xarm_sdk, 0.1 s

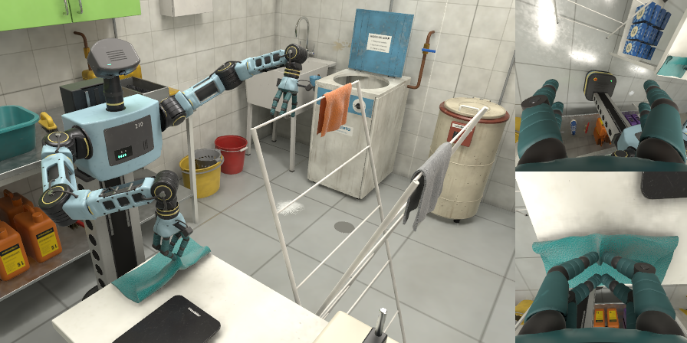R 554 -199 932, 0 0 -100, -3 -100 0, 2, tips 18 -10 130, 19 8 129, -19 6 129, -19 -6 129. L 468 450 1155, 3 -33 -94, 22 -92 33, 112, tips 19 66 131, 19 -66 131, -19 -66 131, -19 66 131. Camera 1311 -775 1701, -54 69 -48, 78 63 2
right.set_servo_cartesian([553.7, -198.6, 932.2, -179.9, 0.1, -1.9])
right.set_gripper_position(16)
right.move_thumb(18.3, -10.2, 130.3)
right.move_index(18.6, 8.1, 129.4)
right.move_middle(-18.6, 6.5, 129.1)
right.move_ring(-18.6, -6.0, 129.2)
left.set_servo_cartesian([468.0, 450.0, 1154.8, 160.7, 2.8, 12.6])
left.set_gripper_position(850)
left.move_thumb(18.6, 66.1, 131.0)
left.move_index(18.6, -66.1, 131.0)
left.move_middle(-18.6, -66.1, 131.0)
left.move_ring(-18.6, 66.1, 131.0)

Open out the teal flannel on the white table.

right.set_servo_cartesian([555.8, -198.8, 932.2, -179.9, 0.1, -1.9])
right.set_gripper_position(0)
right.move_thumb(18.3, -6.6, 128.8)
right.move_index(18.6, 4.6, 128.3)
right.move_middle(-18.6, 3.7, 127.6)
right.move_ring(-18.6, -3.2, 127.7)
left.set_servo_cartesian([468.1, 450.0, 1154.7, 160.7, 2.8, 12.6])
